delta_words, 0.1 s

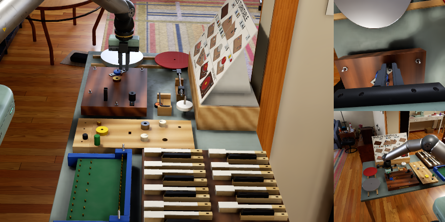R -122 848 1733, 0 100 0, 100 0 1, 12. Base. Camera 1673, 2 51 86, 100 -5 0

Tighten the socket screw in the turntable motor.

R right 0 tipaway 0 B500500500
